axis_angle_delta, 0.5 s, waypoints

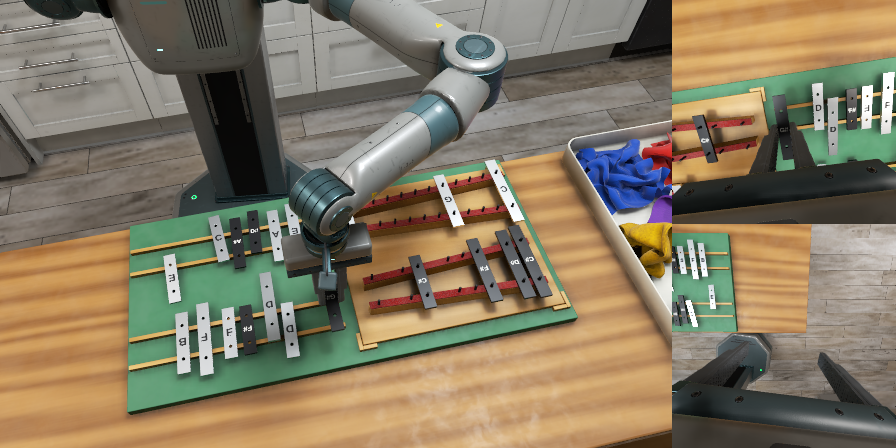R 480 -365 1140, 0 0 -100, 0 -100 0, 128. L 656 250 893, 0 0 -100, 14 -99 0, 21. Base. Camera 1095 259 1727, -57 1 -82, 6 100 -3

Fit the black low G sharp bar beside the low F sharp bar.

right position: 0.0 0.1 0.0
left position: -3.6 19.1 0.8; rotation: 0.08 1.00 0.02 0.3; gripper: 0.0
